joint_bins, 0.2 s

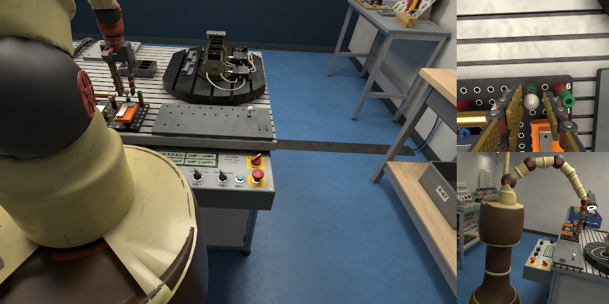R joints -2 45 22 73 0 40 15, 716 21 984, 0 0 -100, -23 -97 1, 30. Torso joints 415. Base. Camera -250 -154 1505, 72 -18 -67, -21 -98 4

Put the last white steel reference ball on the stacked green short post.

128 123 127 130 128 132 128 59 128 128 128 128
